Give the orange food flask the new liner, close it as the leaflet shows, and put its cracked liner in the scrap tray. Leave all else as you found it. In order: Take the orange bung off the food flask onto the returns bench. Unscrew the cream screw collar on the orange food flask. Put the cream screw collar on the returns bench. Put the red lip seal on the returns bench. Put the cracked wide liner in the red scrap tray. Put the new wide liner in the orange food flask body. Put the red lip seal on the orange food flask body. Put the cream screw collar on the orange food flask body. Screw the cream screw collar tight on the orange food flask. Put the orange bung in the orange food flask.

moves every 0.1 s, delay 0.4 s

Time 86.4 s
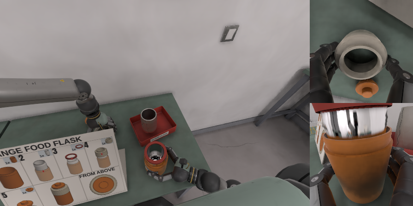C547 R502648300408508539539500592094t500442646i523553646m500554646r477554646e610613214 L430653338500600500418500443098t500557646i523447647m500442647r477447647e393539289

L499470498t500470499m500522500r500514500e498482494
L499480499t500472499i500512500m500521500r500513500
Lt500473499i500511500
L500500499t500474500m500520500r500512500
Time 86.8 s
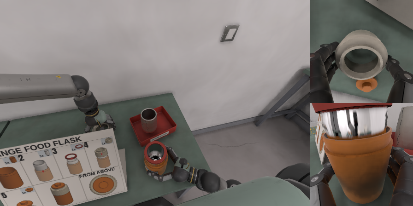C547 R502648300408508539539500592094t500442646i523553646m500554646r477554646e610612214 L430647338500600500418500443098t500558646i523448647m500443646r477448647e393536288

Lt500475500i500510500
L502497499m500519500r500511500
L509489500500499500500t500476500i500509500
L518479502500498500500
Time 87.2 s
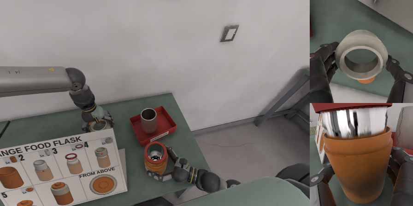C547 R502648300408508539539500592094t500442646i523553646m500554646r477554646e610613215 L430640338500600500418500443098t500558645i523448647m500443646r477448647e392531286

L528471503500497501500
L535466502499497501500t500477501m500518501r500510501
L541461500499496501500e527479508
L544459497499494501500t500478501e529477506
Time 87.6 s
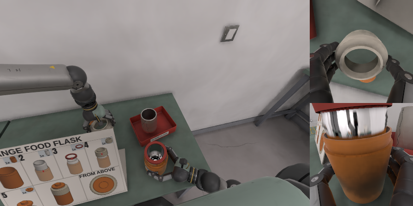C547 R502648300408508539539500592094t500442646i523553646m500554646r477554646e610613215 L433637339500600500418500442098t500558645i523447647m500443646r477448647e393530286

L546460493499494501500e530480506
L548462489499494501500t500476500r500511500e533476503
L550466484499493501500e536473501
L551470478499493501500e534476500
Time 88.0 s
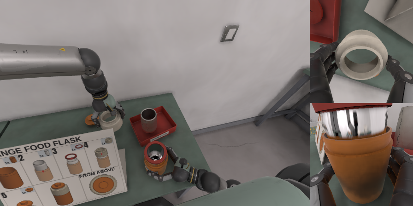C547 R502648300408508539539500592094t500442646i523553646m500554646r477554646e610613214 L448622340499600499422499438098t500558645i523447647m500443646r477447647e401523289

L550476472499494500500e532478497
L548482466499494500500e529483496
L543491459499494501500e524493500
L539500455499494501500e520500504
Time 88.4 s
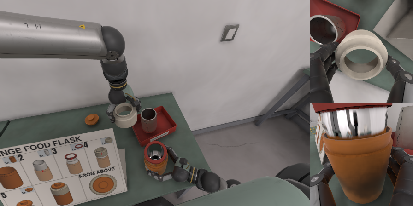C547 R502648300408508539539500592094t500442646i523553646m500554646r477554646e610613214 L470606334497600498428496430098t500558645i523447647m500443646r477448647e416512290

L534511453499494500500e517507508
L530519453499495500500e517513510
L519526465499497500500e514517511
L510532477499498499500e510519512
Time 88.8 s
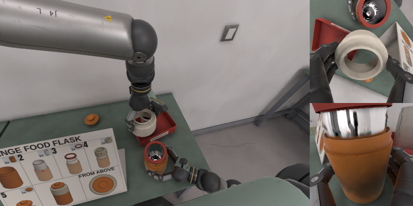C547 R501648300408508539539500592094t500442646i523553646m500554646r477554646e609613215 L490600319496600497435495424098t500558645i523447647m500443646r477448647e428505290

L503529490e505518510
L499524497
L498519499500500500500
L498515498t500476501r500509501e499516507
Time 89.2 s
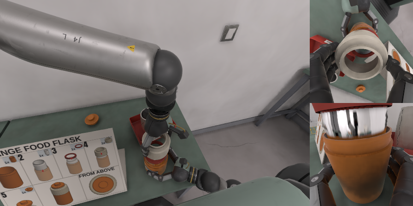C547 R501648300408508539539500592094t500442646i523553646m500554646r477554646e609613215 L501610302495600495440493420098t500558645i523447647m500443646r477448647e436510294

L498508498
L497502496502500498500
L497502495502500498500t500478501i500508501m500517501r500508500
L497503496502500498500
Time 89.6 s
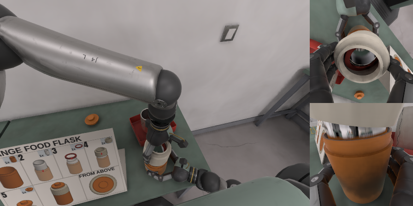C547 R501648300408508539539500592094t500442646i523553646m500554646r477554646e609613215 L502620301495600494441492420098t500559645i523447647m500443646r477448647e438516297

L498505497503500498500
L498506497503500498500
hold
hold
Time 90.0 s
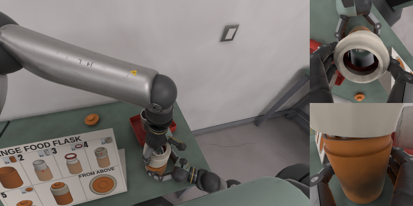C547 R501648300408508539539500592094t500442645i523553646m500554646r477554646e610613215 L502621300498600497441496419098t500559645i523447647m500443646r477448647e436519298

L499503499
hold
hold
L499499499499500500500
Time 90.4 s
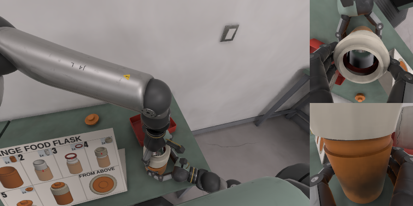C547 R502648300408508539539501592094t500442645i523553646m500554646r477554646e610613215 L501622300501600501441502419098t500559645i523447647m500443646r477448646e433519299

L500496499500500500500
L499496499502500498500
L498497498504500496500
L497499498504500496500
L497500499504500496500
L498499499
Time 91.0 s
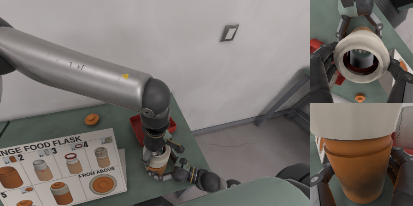C547 R501648300408508539539500592094t500442645i523553646m500554646r477554646e610613215 L501621300502600501442502419098t500559645i523447647m500443646r477448646e433519298

L499499499
hold
hold
hold
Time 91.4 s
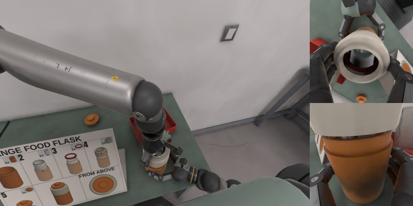C547 R501648300408508539539500592094t500442645i523553646m500554646r477554646e610613215 L501621300508599507442510419098t500559645i523447647m500443646r477448646e428520298

hold
L498499498
hold
hold
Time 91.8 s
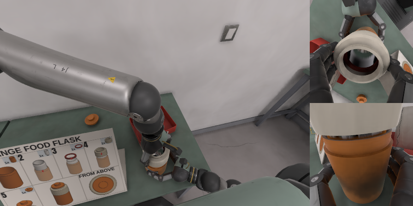C547 R501648300408508539539500592094t500442645i523553646m500554646r477554646e610613215 L501621300508599508442511419098t500559645i523447647m500443646r477448646e428520298

hold
L499500499500500499500
L498501499
L498502499500500499500
L499503499
L499503499
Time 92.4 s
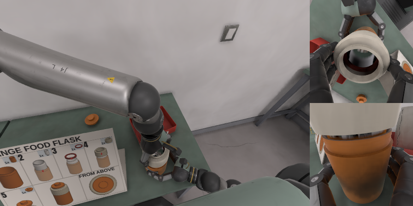C547 R501648300408508539539500592094t500442645i523553646m500554646r477554646e610613215 L501621300508599508442511419098t500559645i523447647m500443646r477448646e428520298

L499503498
L499504498
L499504499
L499503499
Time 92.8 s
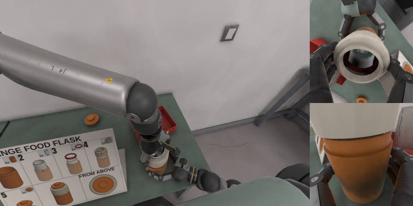C547 R501648300408508539539500592094t500442645i523553646m500554646r477554646e610613215 L500622300509599508442512419098t500559645i523447647m500443646r477448646e426521298

L499503499
hold
hold
Lt500483501i500506500m500513501r500506501
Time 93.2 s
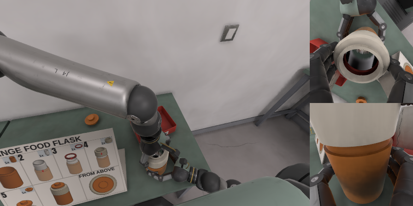C547 R501648300408508539539500592094t500442645i523553646m500554646r477554646e610613215 L500624300509599508442512419098t500559645i523447647m500443646r477448646e427522298

Lt500494501i500502500m500504501r500502500
Lt500501500i500499500m500499500r500499500
Rt500533498m500481500
Lt500501500i500499500r500499500
Lt500501500i500499500m500499500r500499500
Lt500503500i500497500m500497500r500497500
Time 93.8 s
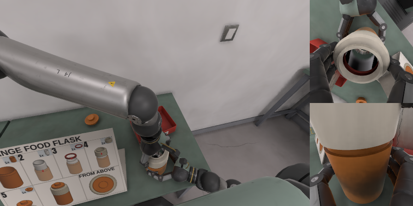C547 R501648300408508539539500592094t500442645i523553646m500554646r477554646e609613215 L500625300509599507442512419100t500559645i523446647m500442646r477447646e427522299

Lt500506500i500493500m500494500r500492500
Lt500508500i500489500m500491500r500489500
Lt500507500i500490500r500489500
Lm500497501
hold
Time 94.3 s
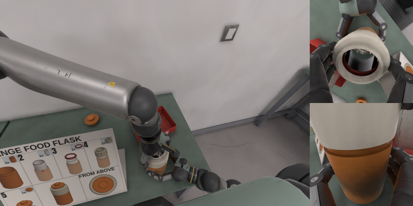C547 R501648300408508539539500592094t500441645i523553646m500553646r477554646e610613215 L500625300509599508442512419104t500561645i523444647m500440646r477446646e427523299

hold
Lm500501500
hold
L500497499498500502500
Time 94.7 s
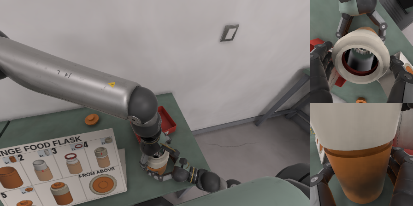C547 R501648300408508539539500592094t500442645i523553646m500553646r477554646e610613215 L500625300509599508442512419120t500569645i523432647m500431646r477433646e427523299

L501494499496500505500
L502493498496500506500
L503493498496500506500
L501496498497500504500
hold
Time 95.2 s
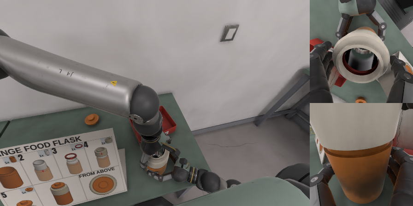C547 R501648300408508539539500592094t500442645i523553646m500553646r477554646e610613215 L500624300507600505442509419120t500570645i523432647m500432647r477433646e428522299

hold
Lt500498500m500502500r500502500
Lt500494500i500504499m500505500r500506500
Lt500491500i500508500m500508500r500509500
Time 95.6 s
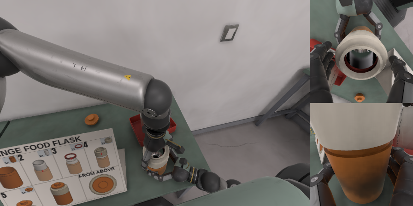C547 R501648300408508539539500592094t500442645i523553646m500553646r477554646e609613215 L501622299500600500442500419120t500570645i523432647m500432647r477433646e433520299

Lt500489500i500510500m500510500r500511500
L499499499t500491500i500511500m500511500r500511500
Lt500493500i500510500m500505500r500505500
Lt500503500i500504500m500499500r500505500
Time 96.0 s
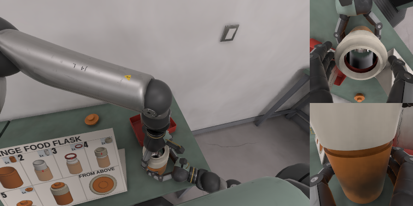C547 R501648300408508539539500592094t500442645i523553646m500553646r477554646e610613215 L501622299500600500442500419113t500567645i523434647m500436647r477436647e434520299

Lt500505500i500499500m500501500r500501500
Lt500491502i500504501m500508501r500507501
Lt500476501i500512500m500515501r500513500
Lt500464499i500518500m500520501r500519500
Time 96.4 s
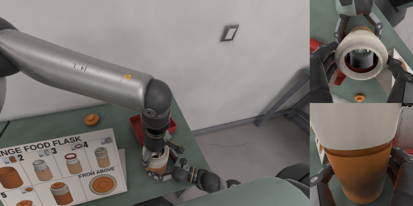C547 R501648300408508539539500592094t500441645i523553646m500553646r477554646e610613215 L501622300500600500442500419102t500561645i523446647m500441646r477446646e434520299

Lt500467499m500520501
Lt500466498i500519499m500523500r500521499
Lt500467498i500518499
L499500498t500469498i500517499m500522500r500520499
Lt500471499i500516500m500520500r500518500e502497499
Lt500473500i500514500m500519501r500517500
Lt500475500i500513500m500517501r500515500
Lt500477500i500512500
